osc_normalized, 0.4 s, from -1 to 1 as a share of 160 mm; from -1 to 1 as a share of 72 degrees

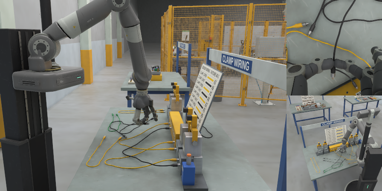R 394 343 930, -4 12 -99, 18 98 11, 0, tips 0 -13 158, 30 99 175, 0 9 160, -30 97 176. Base. Camera 933 -948 1409, -37 90 -22, 92 38 0

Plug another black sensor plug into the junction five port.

[0.369, 0.007, -0.055, 0.034, 0.039, 0.393, 1.00, 0.000, 0.000, 0.000, 0.000, 0.000, 0.000, 0.000, 0.000, 0.000, 0.000, 0.000, 0.000, 0.000, 0.000, 0.000]
